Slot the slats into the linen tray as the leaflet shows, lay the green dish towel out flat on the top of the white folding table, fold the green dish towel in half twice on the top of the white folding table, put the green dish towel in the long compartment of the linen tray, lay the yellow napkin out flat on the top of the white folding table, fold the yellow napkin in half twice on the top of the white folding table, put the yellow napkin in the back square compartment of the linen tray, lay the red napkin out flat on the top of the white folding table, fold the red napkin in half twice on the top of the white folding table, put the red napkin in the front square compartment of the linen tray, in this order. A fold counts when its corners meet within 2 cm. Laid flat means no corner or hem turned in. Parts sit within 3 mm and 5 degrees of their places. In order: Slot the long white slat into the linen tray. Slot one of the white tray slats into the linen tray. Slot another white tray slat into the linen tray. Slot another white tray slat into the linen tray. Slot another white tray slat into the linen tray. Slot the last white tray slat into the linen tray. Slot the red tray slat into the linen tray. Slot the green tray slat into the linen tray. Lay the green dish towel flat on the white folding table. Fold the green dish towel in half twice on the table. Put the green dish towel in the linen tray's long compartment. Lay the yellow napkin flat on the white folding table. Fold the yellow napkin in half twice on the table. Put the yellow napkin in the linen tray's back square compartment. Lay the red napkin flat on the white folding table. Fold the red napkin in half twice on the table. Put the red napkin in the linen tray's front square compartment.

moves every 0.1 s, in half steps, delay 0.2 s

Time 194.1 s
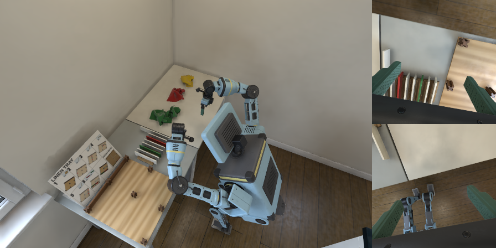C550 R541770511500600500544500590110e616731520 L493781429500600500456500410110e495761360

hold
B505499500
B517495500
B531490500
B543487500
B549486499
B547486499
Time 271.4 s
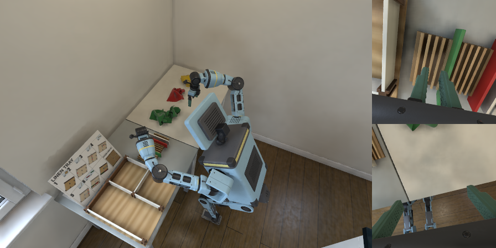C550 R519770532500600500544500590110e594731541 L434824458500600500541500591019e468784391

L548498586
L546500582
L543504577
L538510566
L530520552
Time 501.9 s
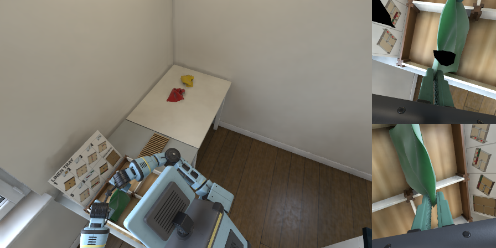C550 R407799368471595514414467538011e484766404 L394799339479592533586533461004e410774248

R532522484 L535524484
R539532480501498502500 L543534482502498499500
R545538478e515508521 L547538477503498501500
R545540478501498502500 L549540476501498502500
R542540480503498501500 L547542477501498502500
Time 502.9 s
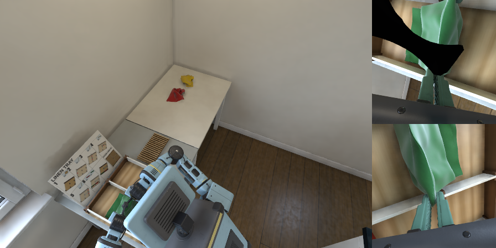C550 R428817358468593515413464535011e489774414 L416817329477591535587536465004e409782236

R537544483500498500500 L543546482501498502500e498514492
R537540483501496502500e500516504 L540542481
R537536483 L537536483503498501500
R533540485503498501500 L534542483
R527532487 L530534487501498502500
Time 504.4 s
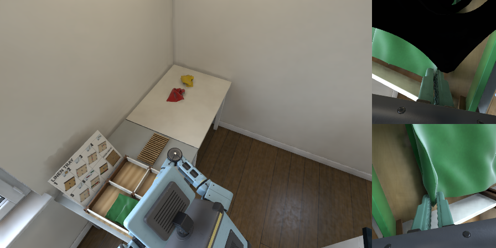C550 R447839350465592517413462531011e488782415 L437839320473589536587539469004e408792236

R497488502 L497486502
R490474503 L490474503
R483460507 L481462507
R476450510501502502500 L472452512
R467440515 L464442514499502503500
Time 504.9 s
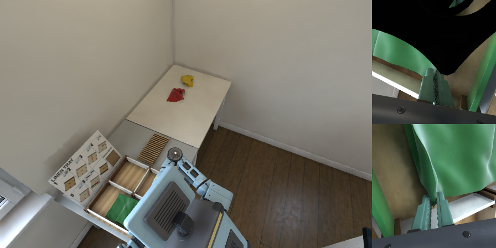C550 R446836351465592517413462531011e489779415 L435835320473589536587539468004e408789235

R461432516501502502500 L457434518
R458428520499504503500 L452428521499504503500
R457430521 L450426522
R455432522499502503500e502484496 L451428524501502502500e505462509
R455436522500502504500e504468491 L454434524500502504500
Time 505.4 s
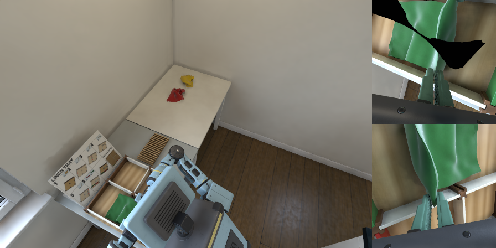C550 R436818355464592518414460533011e490771414 L424818325472589536585540466004e409780235

R455440522503504505500 L452436526500502504500
R453438523503504505500 L448436526501502506500
R449442523501502506500 L445440525503502505500
R445440521502502508500 L445440525504502507500
R446442522502502508500 L447444524502502508500
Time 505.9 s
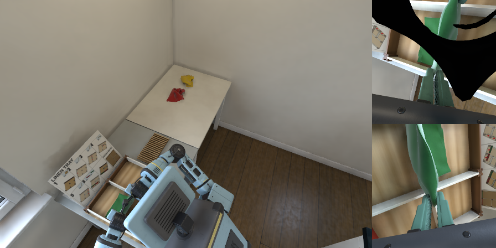C550 R423800361462590519417457535011e490764410 L410799332470588537583543465004e411772239

R445444525502502508500 L447448524502502508500
R446450527503500510500 L445454525503502510500
R447454524505500509500e491480477 L446456527505500509500
R443456526505500509500 L444458528505500509500
R443460526504500511500 L443460526506500510500
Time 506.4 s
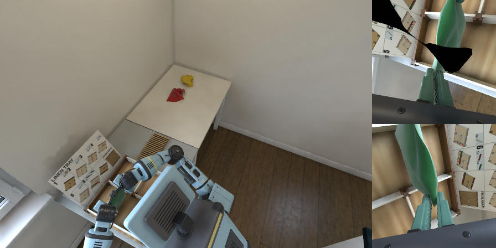C550 R408785367456587522420451535011e487759404 L395785339465585540579550464004e412767246

R444464528504500511500 L443464526506500510500
R448464526506500510500 L445466525504500511500
R451472524506500510500 L449474523503498510500
R453482523505500509500 L455480522504498507500
R457492521504500507500 L460488519504500507500
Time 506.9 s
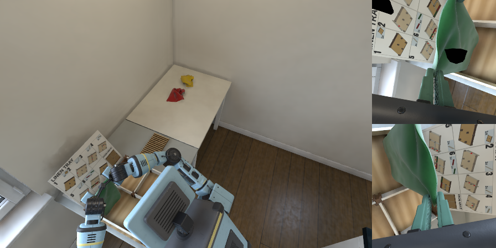C550 R393774374448582525425443532011e483757397 L379775346458580544575558467004e414764254

R465496516 L467494515
R480498509 L482498508502500503500
R495498503499500503500e503494498
hold
hold
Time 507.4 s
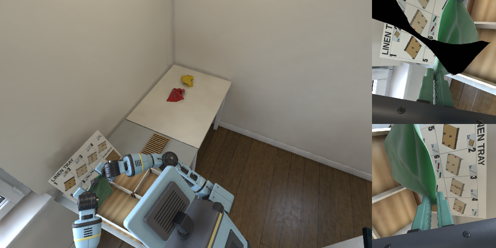C550 R384773379445579527427439531011e480757392 L371773349455577545572561468004e415764258

hold
hold
R499502498
hold
hold
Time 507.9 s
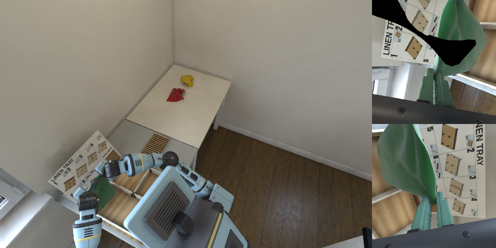C550 R384772379445579527428438532011e480757393 L371772349454577545572562468004e415764258

hold
hold
hold
hold
hold
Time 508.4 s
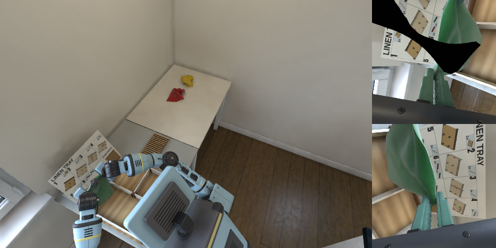C550 R384773378445579527428438532011e480757392 L371772349454577545572562468004e415764258

hold
hold
hold
hold
hold
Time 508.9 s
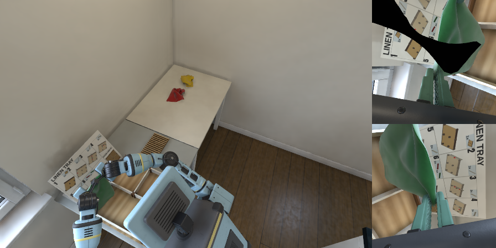C550 R384773378445579527428438532011e480757392 L371772349454577545572562468004e415764258

hold
hold
hold
hold
hold
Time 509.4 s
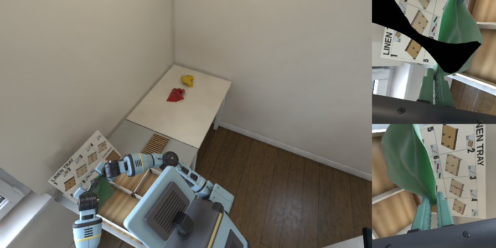C550 R384773378445579527428438532011e480757392 L371772349454577545572562468004e415764258

hold
hold
hold
hold
hold
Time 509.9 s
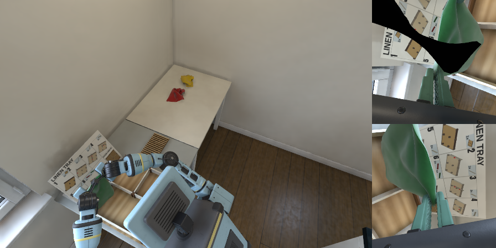C550 R384773378445579527428438532011e480757392 L371772349454577545572562468004e415764258

hold
R509510495499500494500 L509510495497500495500
R520522491496500489500 L520520491494500490500
R529530486491500484500 L529528486493500483500
R537534483489500481500 L537534483491500480500
R540538481490500478500 L542540480490500478500
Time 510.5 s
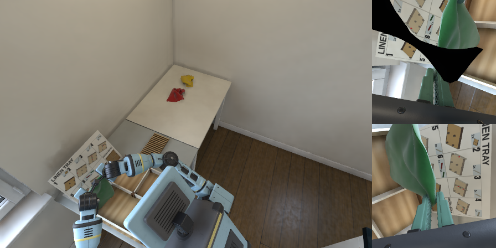C550 R387776377449582525424443533011e480758394 L374775348459580543575557466004e414765257

R543542479490500478500 L544542477491500480500
R545544478492500482500 L545544478492500482500e493510483
R548542479493500483500 L546542480491500484500
R551540477492500486500 L550542478492500486500
R553542476494500490500e515514530 L553542476494500490500
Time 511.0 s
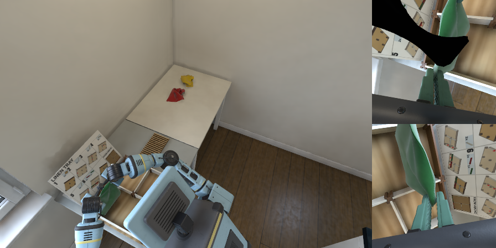C550 R398787372465592517416461537011e481762399 L386787343474590536584539463004e412769253

R555542475496500493500 L553542476496500493500
R555544475497500495500 L555544475497500495500
R555550475 L557550474
R557554474 L557554474
R557560474503498501500 L557560474503500501500
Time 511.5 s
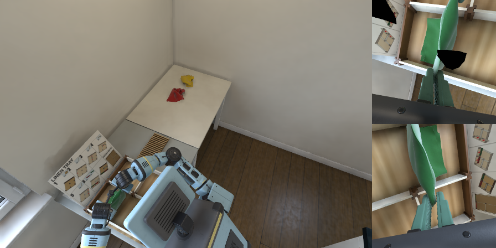C550 R413799365472595514413469539011e486768408 L401799336481593532587532461004e410774245

R557564474e513520522 L557566474
R557568474501498502500 L556568472501498502500
R556568477502498503500 L554566473502498503500
R552568479 L553564476
R548562479502500503500 L549562476502500503500
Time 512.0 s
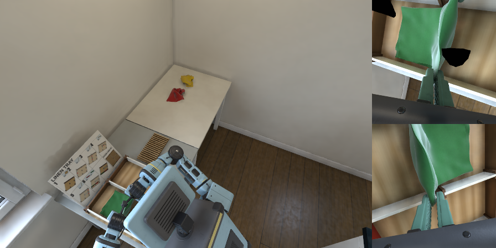C550 R429817358470594515413466537011e489775414 L417816329478592534586534463004e409783237

R543558479503500505500e499520505 L546560480503500505500
R541556479503500505500 L545556483503500505500e499522498
R537550481503500505500 L541552483500500504500
R533544485503500505500 L533544485503500505500
R524536490502500503500 L525536488502500503500
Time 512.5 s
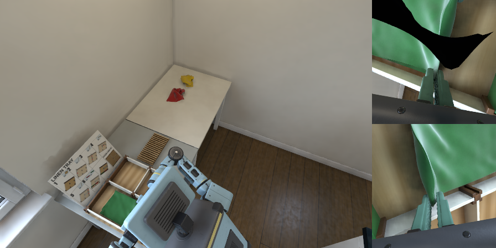C550 R442833352465592517415461536011e488780415 L430833323474590536585539464004e408790235

R514522492500500504500 L516522491502500503500
R509512495
L502502499
L500500500
hold
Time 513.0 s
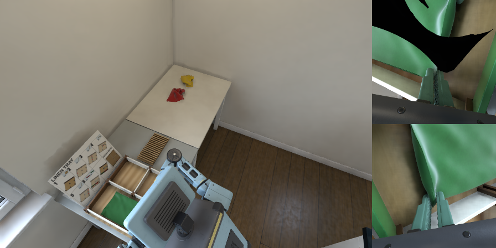C550 R447840350462591518417458535011e487784414 L435840321471588538584542465004e408793235

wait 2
R502498499499500494514 L503498498497500495509
R507496496496500489517 L507496496495500491518
R509494495493500488500 L509494495493500488500
R509494495492500486500 L509494495492500486500
R510492494492500482500 L510492497493500483500
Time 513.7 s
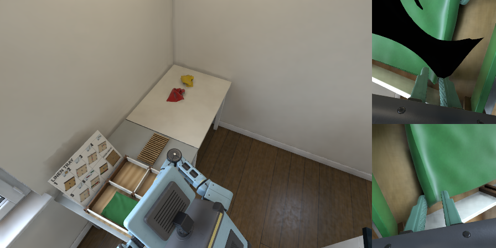C550 R448840350467593516414463536028e488784415 L436839320476590535585537464022e408793235

R512490493491500480500 L511490496491500480500
R510482494489500481500 L510482494491500480500
R510474497490500483504 L509472495492500482500
R506462499494500485500 L502460496491500484500
R499452503495500487500 L497452502493500488500e500470504
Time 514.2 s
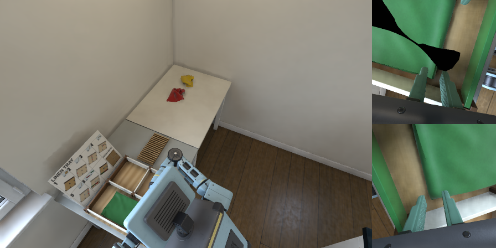C550 R451836348483598508410482539028e489783415 L439835319492596528590519461022e408791235

R491446505496500493497 L491448505496500493500
R488448507499500498500 L488450507
R491468505 L491468505
R496490500
hold
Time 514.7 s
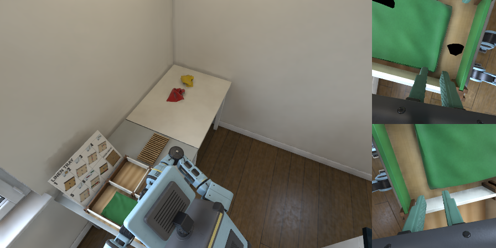C550 R449823349491599504409490539029e489778415 L437822320499597524591510461022e409784237

R500500500
hold
hold
R502496508 L484500509498500504500
R503490517501500502500 L465498520495500507500
R503486521 L445494530491498512500
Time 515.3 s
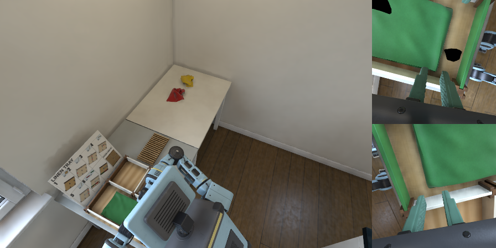C550 R449822350491599505409490539029e489778415 L435822320498597523591511461022e409784238

R504486523501500502500 L431492536487498514500
R506484526501500502500 L420492542485498518500
R508482530502502503500 L412496544486498520503
R508480533 L410502548492500514500
R506478534502500503500 L408508549499500510500
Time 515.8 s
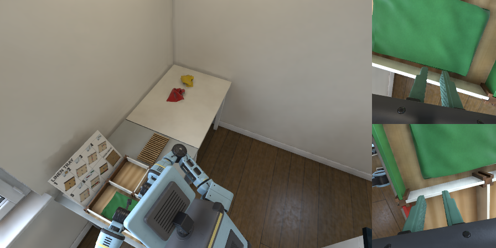C550 R451818357488599506409487540029e495776420 L416821330484598511590519460025e409780250

R506478534 L409516546
R506480531501500502500 L411520543501500506504
R506482526501502502500 L418522538
R506486522502502503500 L428520535503500505500
R504488519 L444514528
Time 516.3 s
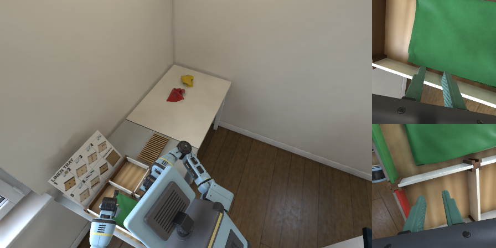C550 R452812365486599507410484540029e502775424 L392825342479597510589523460029e411782261

R503490517 L461510520502500503500
R502494511 L479506512
hold
hold
hold
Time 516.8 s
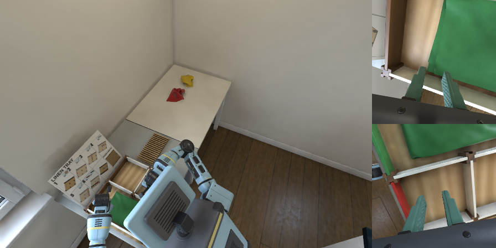C550 R453810369485599508410483540029e505774426 L382827347477597511588525460029e412784266

L498500501503484498504
L497500502504470495500
L496500500505466493500
L496502500505464493500
L497502502503464494500
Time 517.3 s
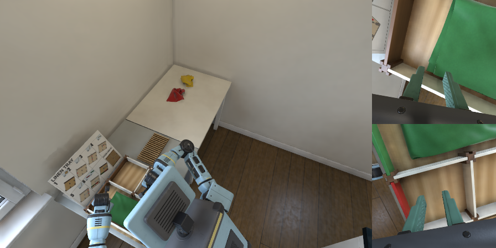C550 R453810369485599508410483540029e504774426 L382827347478597510595523477033e413784268

L498502504503464494500
L497500502506464494500
L496502500506466494500
L496502500503466494500
L497504502503466494505
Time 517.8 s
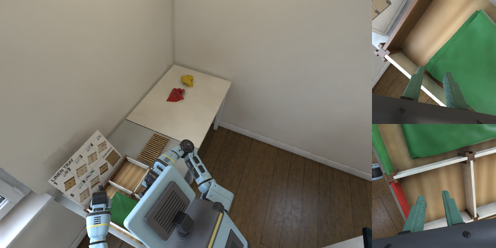C550 R453810369485599508410483540029e504774426 L381828347482598507598518512033e414784271

L497504502506464494500
L497504502506464494500
L497502502503466494497
L497504502503466494500
L497506502503466494500
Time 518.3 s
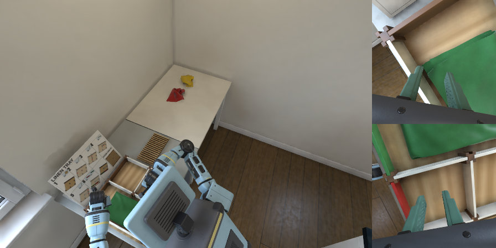C550 R453810369485599508410483540029e504774426 L380828348486599506589510545036e415785274

L496510500503464494500
L495512499501464495500
L496514500501466495500
L496514500502464496500
L495514499502464496500
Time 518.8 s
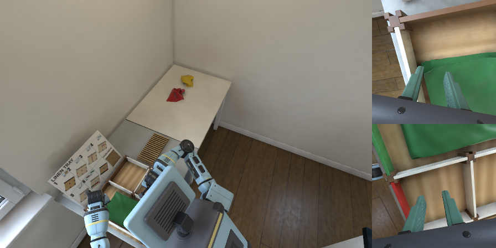C550 R453810369485599508410483540029e504774426 L378831348490599504569504572035e416787276

L495516499501466495500
L497518499501466495500
L500520500501474497500
L499522498501486497500
L499526498
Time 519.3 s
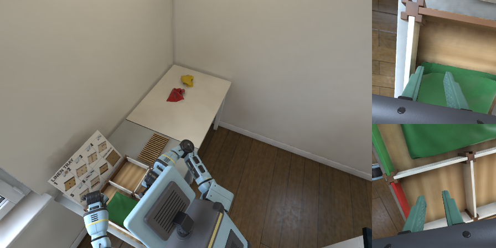C550 R453810369485599508410483540029e504774426 L377836348493600503543501590035e416789278

L499526498
L499526498500500500500
L497524499
L498514501
hold
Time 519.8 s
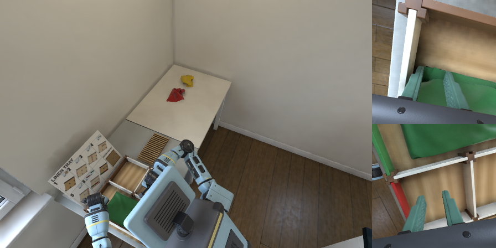C550 R453810369485599508410483540029e504774426 L377843348494600503541500591035e416793278

L500506500
hold
L499506498498500501495
L499504498
L498504497500500500490
L497504495
L497504495498500501497
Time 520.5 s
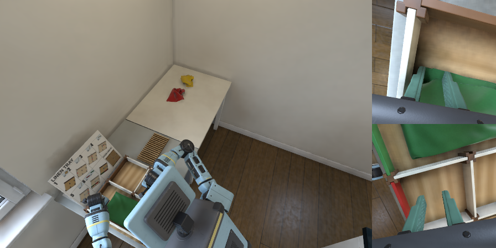C550 R453810369485599508410483540029e505774426 L377843348494600503541500591026e416793277

L497504495498500501500
L497504495500500500496
L496504493
L497504495498500501497
L497504495
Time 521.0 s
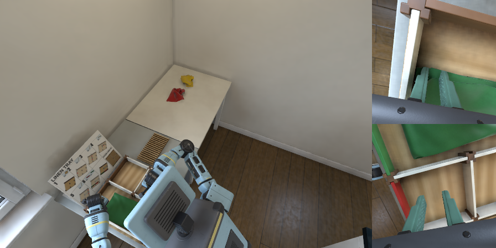C550 R453810369485599508410483540029e504774426 L377843347494600504541499591019e415793276

hold
R500500500
hold
hold
L499504498503500498504
L499504498507500496496
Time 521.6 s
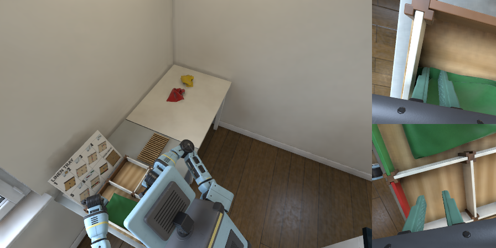C550 R453810369485599508410483540029e505774426 L376843346494600503541500591017e415793276

L498506501505500497500
L499506503502500499491
L502506503
L502506503500500500497
L502504503
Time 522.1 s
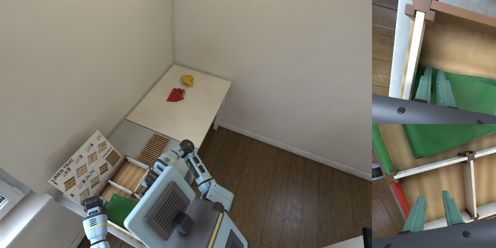C550 R453810369485599508410483540029e505774426 L376843346495600507541496591010e415794275

L502504503500502500503
hold
L502504503
hold
hold
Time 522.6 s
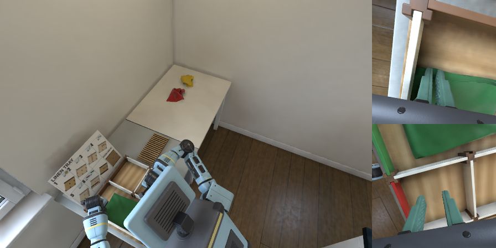C550 R453810369485599508410483540029e505774426 L377843347495600507541496591007e415794275

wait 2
L503504505
L506504510
L507504512
L507504512
L504504511
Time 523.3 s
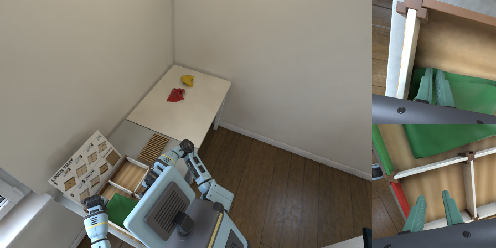C550 R453810369485599508410483540029e505774426 L377843348495600507541496591007e416794276

R496500500 L502500508
R482504501498508501500 L502486503
R465508504497516502500 L500470500
R449512504497524502500 L497464499498510501500
R438516504495532503500 L497468499498522504500
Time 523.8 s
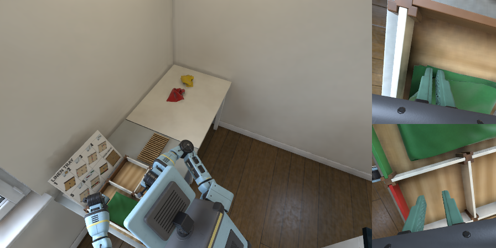C550 R449811369485599507413483546029e503775425 L378840350495600507541496591007e416792278

R430516504493534504500 L496476498498530504500
R427516506495534503500 L494480497497532506500
R425518507495536503500 L495480496497534506500
R428518507495536503500 L495482496497534506500
R438518509496534505500 L494484497497534506500
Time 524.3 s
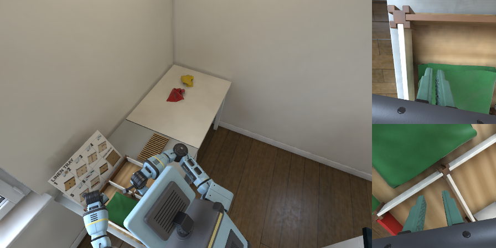C550 R430815370485599507432485572029e493778418 L377833349492600506565501576007e417788278

R448518507496534505500 L495482499496534505500
R459514505493536504500 L496480498496534505500
R467510503495536503500 L496482498497534506500
R471510503495534503500e485498486 L496486498497534506500
R473510504494534501504 L496488498496534505504
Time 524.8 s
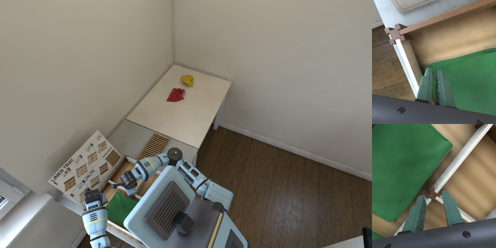C550 R417819372485599507461487591029e486780412 L376828348489599505586507551007e416785277

R472510507494534501500 L497490499496534505500
R471508505495534503500 L498490501498534504504
R474514506495536503500 L499498498497534502500
R472512507494536501500 L497498499495534503503
R472512507496534500500 L498498501496534505500
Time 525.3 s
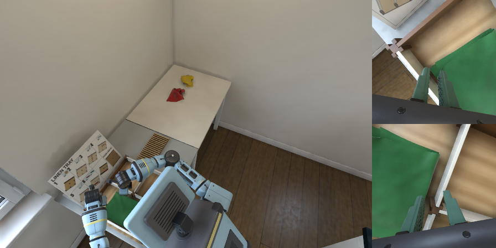C550 R409822373486599507493492599033e482781408 L375825348487599506597512520015e416784277

R473512504496534500503 L500500500496532505504
R474512503495534503500 L501500497495532503500
R474512506495534503497 L500498500495534503504
R475512508495534503500e488500484 L500496500497534502500
R475512505496530500500 L500498500497534502504
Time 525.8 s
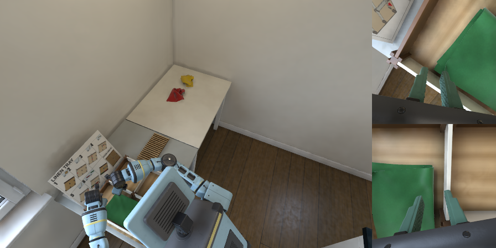C550 R401826375487599506527498596035e478784403 L375825348485599506598516487026e416784276

R484506505498518501500 L499498498495534503500
L500500500496532505500
L500498500499520503500
R501500502500500500500 L500500500500506500500
R500500500
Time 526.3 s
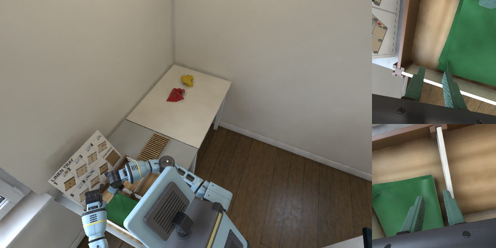C550 R398827376487599506541500591032e476784400 L375824348484598507590518460030e415783275

hold
R503498501 L502502499499500498504
R516490504500494500500 L508508498498500497500
R532482511503488501500 L517516497496500493500
R548470518503482501500 L521520497494500490500
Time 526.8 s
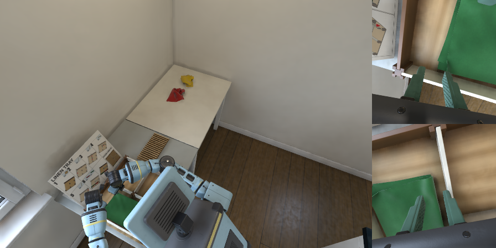C550 R399826376487599506539500592032e477783402 L375825348485599507590516459034e415784275

R561462522503478501500 L521520497496500489500
R575456526504474500500 L520520495496500489500
R583454528506470499500 L521520492494498490500
R589458529506472499500e570480556 L520520495494500490504
R592466527504476500500 L519518496497500490500
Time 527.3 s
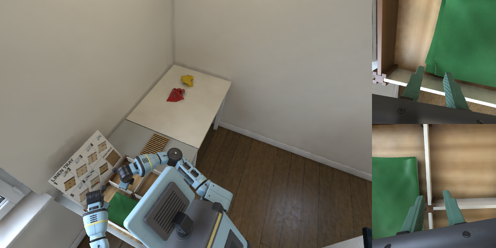C550 R417816383485599507518496598032e490780417 L381831346495600502591505459034e415787276

R596476522504478500500
R600482520503480498500 L502506496499500498500
R599482523503480498500
R597484527503480498500e583496535 L500498500
R596486525503482498500
